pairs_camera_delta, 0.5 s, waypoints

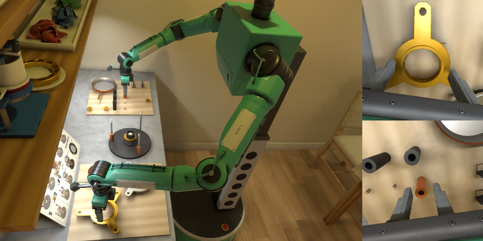R -341 -181 1607, -14 75 65, -16 -66 73, 36. L -300 335 1019, -15 75 65, 2 -65 76, 92. Base. Camera 1015, 14 -75 -65

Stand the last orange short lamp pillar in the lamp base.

R: position x=+0 y=+1 z=-2 rotation rx=+0.1 ry=+0.2 rz=+0.0 | L: position x=+0 y=+0 z=+0 | base forward=+0 left=+0 turn_left=+0.0
